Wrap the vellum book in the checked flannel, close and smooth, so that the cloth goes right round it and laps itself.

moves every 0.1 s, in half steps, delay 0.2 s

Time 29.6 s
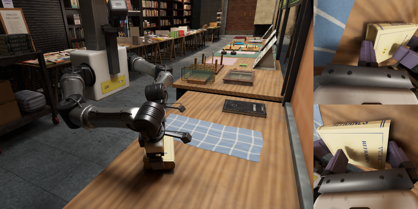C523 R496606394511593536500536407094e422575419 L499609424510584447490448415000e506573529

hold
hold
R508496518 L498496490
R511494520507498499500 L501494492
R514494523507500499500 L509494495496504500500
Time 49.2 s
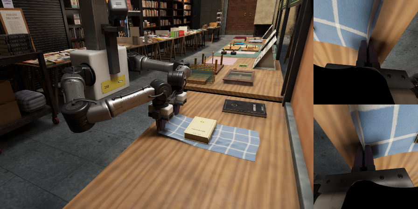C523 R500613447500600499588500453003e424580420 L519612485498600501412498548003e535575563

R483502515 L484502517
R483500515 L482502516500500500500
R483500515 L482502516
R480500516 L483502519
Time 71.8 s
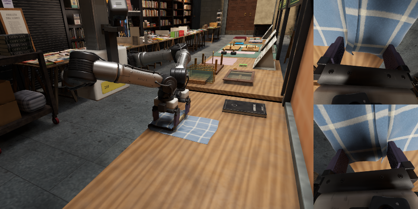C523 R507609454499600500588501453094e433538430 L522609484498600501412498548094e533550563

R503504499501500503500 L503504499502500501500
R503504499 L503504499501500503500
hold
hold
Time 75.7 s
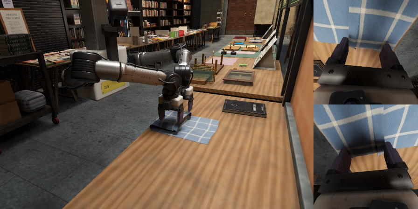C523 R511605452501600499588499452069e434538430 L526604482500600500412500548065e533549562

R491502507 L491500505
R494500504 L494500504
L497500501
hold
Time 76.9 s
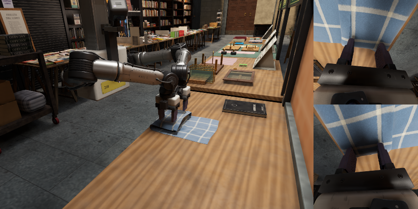C523 R509605454501600499588499452050e433538430 L524605483499600501412499548050e533549563

R499506502 L500506500
R499508502 L500506500
R500508500 L500508500
R500510500 L500510500
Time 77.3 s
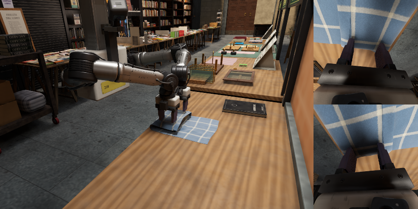C523 R509607454501600499588499452050e433538430 L524606483499600501412499548050e533550563

R500510500e503498503 L500510500
R500506500 L498506499
R500502500
L500500500
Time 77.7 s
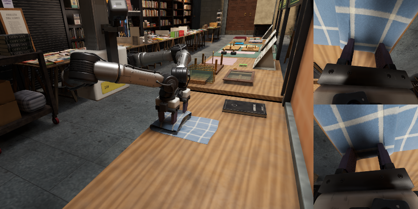C523 R509608454501600499588499452050e433539430 L524608483499600501412499548050e533551563

hold
hold
R500502500501500503500 L500506500
R500504500 L500510500
R500504500 L500510500
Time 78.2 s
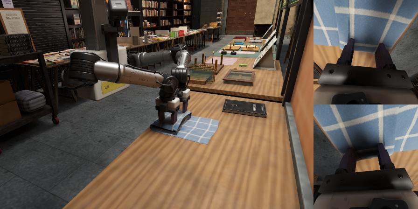C523 R509609454500600499588499452050e434539430 L524608483499600501412499548050e533551563

R498506499
L499506502
hold
hold
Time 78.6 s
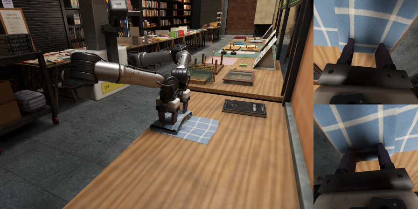C523 R509609454500600500588500452050e434539430 L524608483499600500412499548050e533552563

R498504499500500500503 L499504502500500500503
R498500499
R500500500499500502507 L500504500500500500507
hold
R502502501500500500503 L503506499500500500507
R503504499
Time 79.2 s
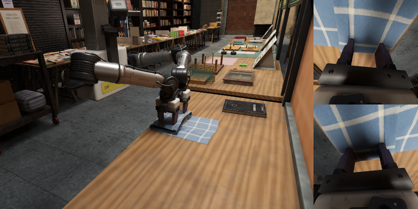C523 R509609454499600499588500452057e434539430 L524608483499600500412499548056e533552563

R503504499500500500504 L503504499501500498504
R503504499
R503504499500500500503 L503506499500500500503
R503504497 L504506500
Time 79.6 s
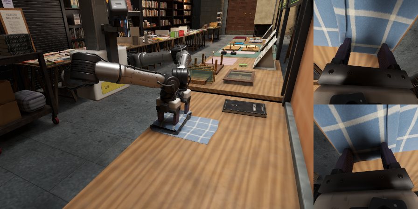C523 R510609453500600499588500452064e434539430 L524608483499600500412499548064e533552562

R503504497500500500504 L504504500500500500504
R505504498
R504504500500500500504 L503506499501500498503
R503504499
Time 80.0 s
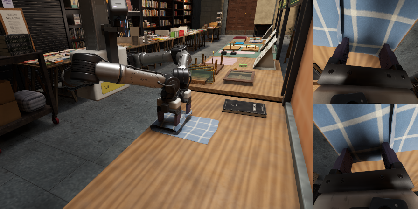C523 R510609453500600499588500452070e435540430 L525608482499600500412499548071e533552562

R503504499 L503504499
R503504499 L504504500500500500500
R505504498 L504506500
hold
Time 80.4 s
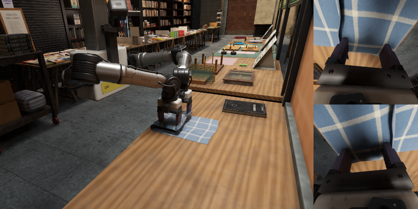C523 R511609453500600499588500452074e435540431 L526608482499600501412499548074e533552562

hold
hold
L502504501
R500504500500500500505 L502504501501500498505
hold
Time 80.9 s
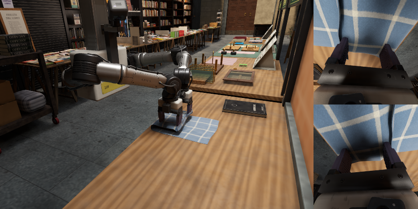C523 R511609452500600499588500452074e435540431 L526608482499600500412499548074e533552562

L502504501500500500504
hold
R502502501500500500503 L502504501
R503504499
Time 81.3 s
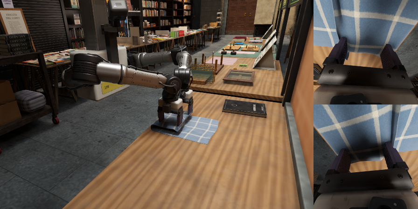C523 R512609452500600500588500452079e435540431 L526608482498600501412498548079e533553562

L502504501
R503504499 L503504499499500497504
R503504499500500500500 L503504499501500498500
R503504499501500503500 L502506501502500501500
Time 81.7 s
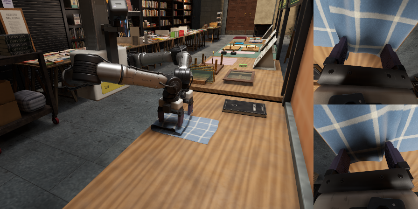C523 R512609452500600500588500452082e436540431 L527608481499600500412499548078e533553562

R503504499502500505500 L502506501503500503500
R502504501502500505500 L502506501502500505497
R500504500502500505500 L502506501503500508500
R500506500504500506500 L501504503503500508500
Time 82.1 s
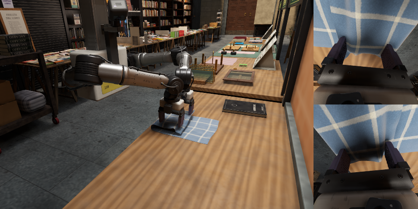C523 R512609452496600502588504452082e437541431 L527609481496600502412495548082e533554561

R500506500503500508504 L500504500503500508496
R500504500503500508500 L500506500505500509500
R500504500505500509500 L500504500505500509504
R500504500505500509500 L500504500505500509500
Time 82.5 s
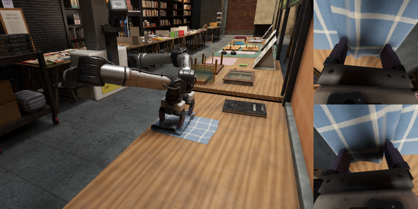C523 R512610452490599504587511452082e439543432 L527609481489599505413488547078e532556560

R499504502504500510497 L500504500505500509500
R500504500502500510500 L500504500505500509500
R500504500503500508500 L500504500505500509500
R500506500505500509500 L500506500502500510500
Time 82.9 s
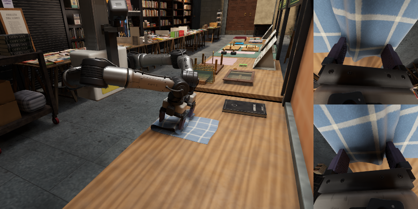C523 R512611452483598508586519453083e442545433 L527610481483598509414480547082e532558558

R500508500505500509500 L500508500503500508500
R502508501503500508500 L500508500503500508500
R500506500501500507500 L500506500503500508504
R500504500502500505505 L500506500504500506500
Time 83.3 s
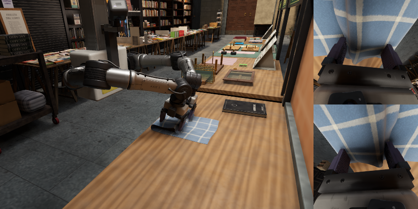C523 R512612452477597512585526454083e444547434 L527611481476596512416473546082e531560556

R500504500503500503500 L500504500503500503500
hold
L500502500500500500500
R500500500500500500497 L499502502500500500497
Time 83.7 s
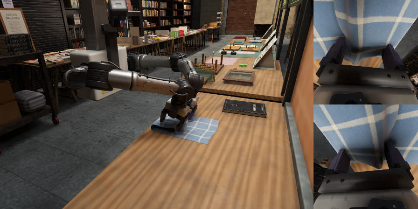C523 R512612452474596514584530454088e445548435 L527611481472595514417469546086e530562555

hold
hold
hold
hold
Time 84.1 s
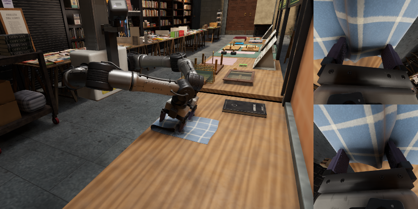C523 R512612452474595514584530455088e445548435 L527611482472595514417469546083e530562555

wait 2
R498502499 L500502500
R497504501 L497502501
R495504502 L495502502
R492504503 L494504504
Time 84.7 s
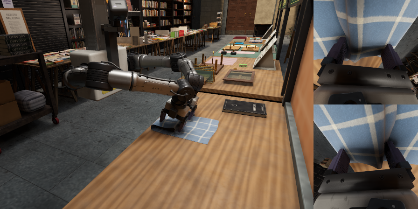C523 R512612452474595514584530454085e445548435 L527611482472595515417469546083e531562555

R491504505 L493504506
R491504507 L491504505
R489504506 L489504506
R489504506 L489504506
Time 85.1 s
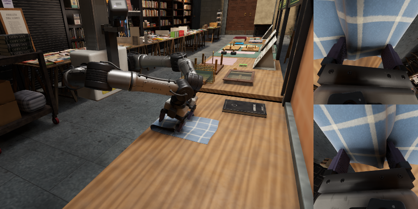C523 R511612453474596514584530454085e444548434 L526611482472595514417469546083e531562556

R489504506 L489504506
R489504506 L487504505
R487506505 L487504505
R489506506 L489504506
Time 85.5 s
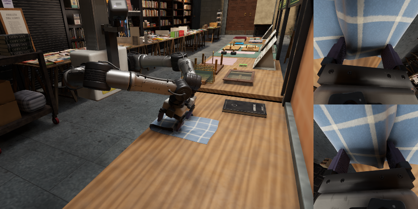C523 R509612454474596513584529454085e443547433 L524611483472595514417469546083e532561557

R489504506 L489504506
R489504506 L490504504
R491506505 L492504503
hold
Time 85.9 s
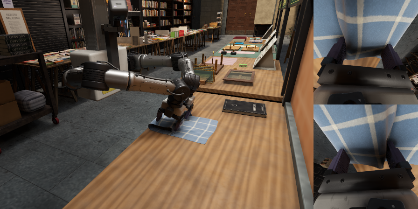C523 R508612454474596513584529454085e442547432 L523611484472595514417469546083e532561558

hold
R495504502498500499505 L497504503500500500505
R497504503498500499504 L497502501499500497500
R499504502
R502502501499500497507 L500498500499500497504
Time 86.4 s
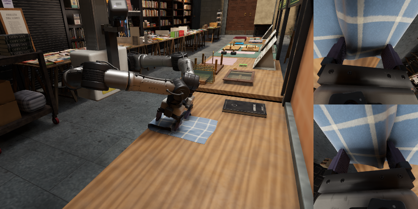C523 R508612454474596513584529454085e441547432 L522611484472595514417469546084e532561558

R503498499 L505496498
R506496496 L509494495499500497500
R509492495497500497500 L510492496497500497500
R510488496496500494493 L510488496496500494495
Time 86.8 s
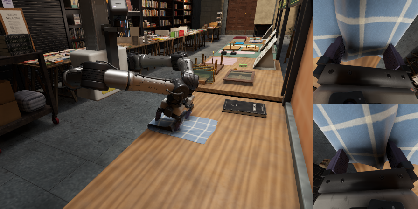C523 R508612454475596512584528454090e442547432 L523611484474596514416471546092e532561558

R512482492497500492494 L513482495495500491500
R515478489496500490489 L516476494495500491489
R518472488496500490500 L521472491496500490500
R519472486496500490490 L524472490496500490495
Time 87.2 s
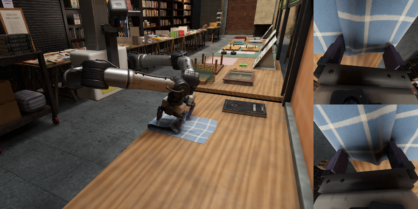C523 R510609453479597510586523453091e441545433 L525608482479597511415476547083e532558558

R522476483494500489500 L524478490496500490500
R522482483493500491484e503486508 L524482488496500490494
R524490484495500491500 L524490488495500491500
R525498482497500492494 L526496489495500491494
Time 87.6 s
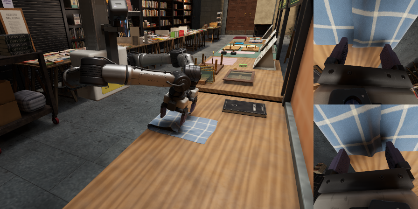C523 R515603450487599506587514453075e441542434 L530602480486599507413484547072e531555558

R526502480497500492500 L526500489497500492500
R526502480497500492495 L529502488497500492495e493494491
R526502480496500494500 L529502488496500494500
R526502480496500494495 L531502489496500494496
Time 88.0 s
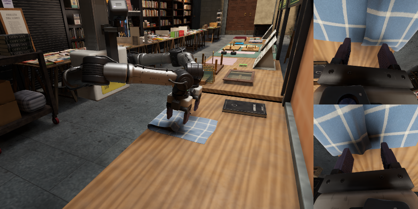C523 R520603445493600503588508452060e443543435 L536602478492600504413491548060e530554556

R525504482496500494500 L528504490496500494500
R525504482496500494497 L524504490496500494497
R522504483498500495500e511502509 L521504491498500495500
R519504486498500495500 L520504493498500495500
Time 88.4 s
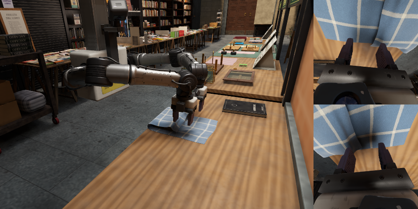C523 R525603441497600500588503452052e446545436 L542602475496600501412496548052e529555554

R510502491
L504502500
R500500500
hold
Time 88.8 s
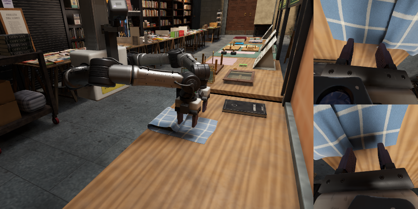C523 R529604439500600499588500452052e447545437 L545603474499600500412499548052e528555553

L501500498500500500503
R504500495 L506502496499500502500
R508502490500502500503 L512504492497502503500
R512504488 L515504489495502502495
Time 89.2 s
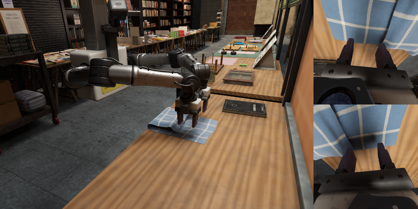C523 R529604438500600499588500452052e447546437 L546603474498600500412499548055e528556553

R514506486500502500497 L517504490495500502493
R515508485 L520506489494500504500
R515508485500500500492 L522506490494502504500
R515508485 L522508490492502503494
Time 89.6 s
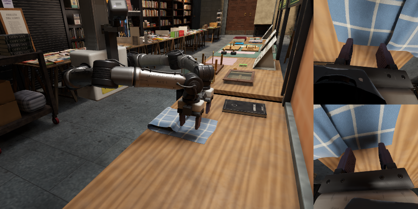C523 R532605435500600499587500451052e450548439 L550604471496600496413498549052e527558551

R514510486501502498500 L522510488492502503497
R514512488 L520512489492502503500
R513510490 L515512489492500503500
R512512492 L514512493494500504500
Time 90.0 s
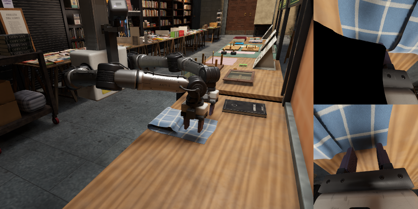C523 R535607432500600499587499450047e453551441 L554606469493599491414498550045e525561548

R513514495500500500503 L513510495495500502500
R513514495 L510512496
R510512496 L510514496500500500503
R507514494 L510514496
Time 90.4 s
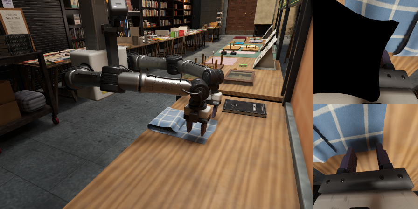C523 R538610431500600500587499450047e456554443 L557609468491599487414499550045e524564546

R505514493500502500494 L507514494
R506514496 L506512496
R506512500500500500500 L505512498500500500503
R504510500 L504510500500500500496
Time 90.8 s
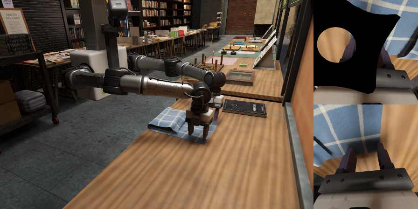C523 R539613429500600500586500450044e458557445 L559612466490599487414498550048e520566542

R501508498 L503508499
R501506498 L503504499
hold
L500500500
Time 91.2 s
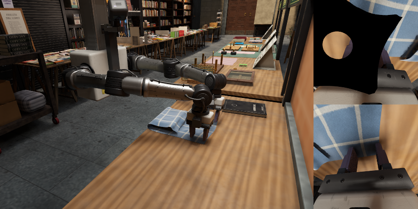C523 R539615429500600500587500450044e459559445 L559613466490599487414498551044e519567540

hold
hold
hold
L500500500
R500506500 L500506500
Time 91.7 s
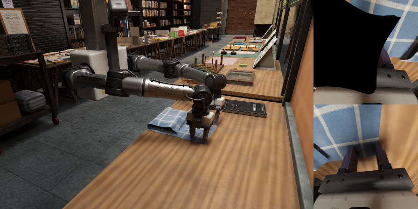C523 R540615429500600500587500450044e459559445 L559613466490599487414498550044e519567540

R500514500 L500512500
R498516499 L500516500
R498514499 L500514500
R500514500 L501512498
R500514500 L500514500
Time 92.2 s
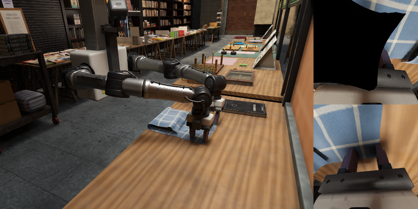C523 R539617429500600500587500450044e459560445 L559616466491599487414498550044e519569540

R497512501 L499512502
L498510504
R497510501 L497508503
R497508501
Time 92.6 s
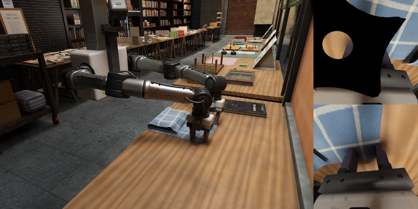C523 R540617429500600499586499450044e459560445 L560616466491599487414499550044e518569540

hold
hold
hold
R497508501500500500496 L497506503500500500496
hold
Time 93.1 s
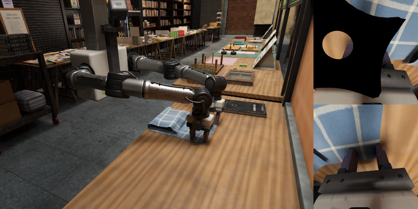C523 R540617429500600500587499450044e459560445 L560616466491599487414499550044e518569540

L498508504
hold
L497508501
hold
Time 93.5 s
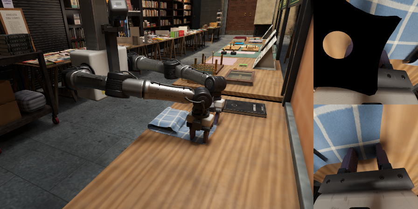C523 R540617429500600499586499450040e459560445 L560616466491599487414499550040e519569541

R497508501500500500496 L497508501499500502496
R497508503 L497508503
R494508504500500500496 L494508504500500500496
R494508504
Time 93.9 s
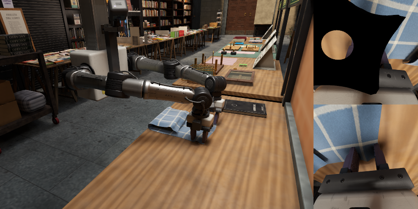C523 R540617429501600499586499450036e459560445 L560616466491599487414499550036e519569541

R492508503502500501496 L494508504501500503496
L493508506
R492508503499498502497 L493508506500500500496
R491508505 L493508506
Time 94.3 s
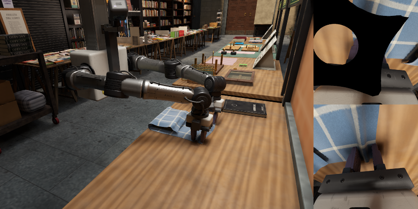C523 R539617429501600500586499450029e458560444 L559616466491599487414498550029e520569542

R491508505500500500496 L491510505499500502497
L492508503501500503500
R492510503502500501496 L492508503501500503496
R491510505 L491510505
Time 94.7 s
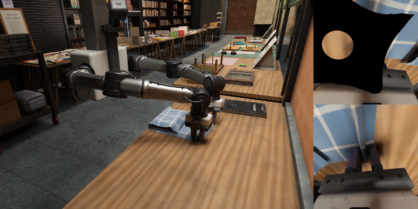C523 R538617430501600499587499450022e457559443 L559616467491599487414499550022e522569544

R491508505500500500496 L493510506500500500496
L491510505
R491510505501500503497 L491508505499500502496
R491510505 L491508505
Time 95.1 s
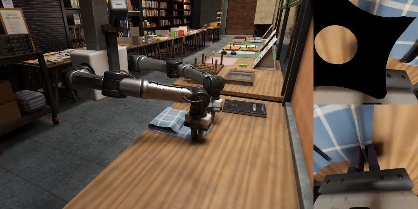C523 R538617430501600499587499450014e456559442 L558616467492599487414499550014e523568545

R491508505500500500497 L493510506502500501497
R491508505500500500500 L491510507502500501500
R491510505502500501497 L491510507501500503497
R491510505 L493508506
